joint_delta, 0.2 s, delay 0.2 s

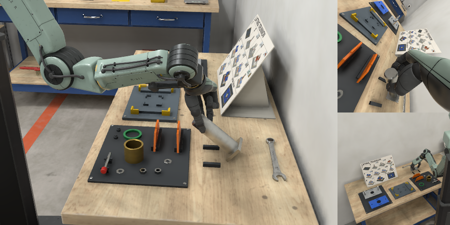R joints -11 23 84 38 -94 -92, 608 232 953, 25 7 -97, -26 97 0, 37, tips 20 28 149, 31 84 150, 7 82 150, -13 52 68. Torso joints 761. Base. Camera 1004 -673 1512, -43 77 -47, 87 50 1

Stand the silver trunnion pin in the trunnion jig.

R496566425497478521485t501523494i498488497m500491497r500500500 B500500500
